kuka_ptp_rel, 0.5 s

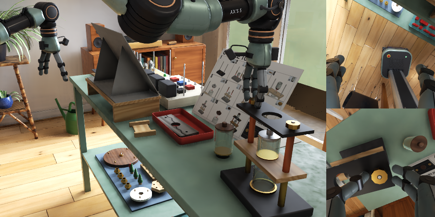R joints 17 45 72 42 -94 -54, 472 -552 243, 0 0 -100, 75 66 0, 42, tips 0 -30 145, 12 29 146, -12 29 147. L joints -4 0 111 0 -106 90, 390 238 193, 0 0 -100, 0 -100 0, 126, tips 0 75 145, 12 -74 147, -12 -74 147. Torso joints 940. Base. Camera -304 -889 525, 72 60 -36, 64 -77 0

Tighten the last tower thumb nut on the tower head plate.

R: PTP_REL {A1 0.45, A2 -0.02, A3 -0.64, A4 0.15, A5 -0.29, A6 -59.23}
R: GRIP(41.8)
